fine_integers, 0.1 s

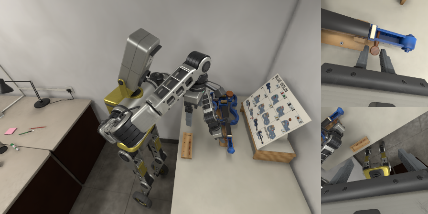R 397 -73 495, 0 0 -100, 0 -100 0, 110. L 519 181 83, 45 15 -88, 31 -95 0, 27. Base. Camera 524 -513 931, -40 63 -66, 88 47 -9
39735,-7264,49469,-31416,6,-4,11000,51884,18069,8268,-29373,-4706,-7321,2740,0,0,0

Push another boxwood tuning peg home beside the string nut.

39734,-7265,49470,-31416,3,-8,11000,51884,18070,8469,-29376,-4706,-7318,3540,-2,-2,-2
